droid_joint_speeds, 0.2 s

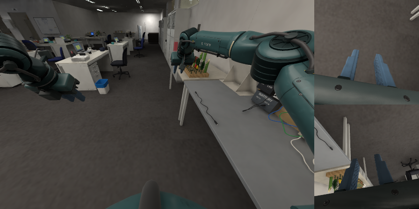R joints 113 11 -120 43 -73 61 30, 729 -159 1122, 55 0 -83, 0 100 0, 31. L joints 119 69 -98 120 -96 81 -129, 470 290 1112, 52 0 -85, 0 -100 0, 31. Torso joints 391. Base. Camera 116 -5 1333, 80 -4 -60, -5 -100 0

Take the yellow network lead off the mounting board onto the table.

[-0.01, 0.00, 0.00, -0.01, 0.00, 0.00, -0.01, 0.72, 0.00, -0.02, 0.00, -0.01, 0.00, 0.00, 0.01, 0.72, 0.000, -0.307, -0.022, 0.00]
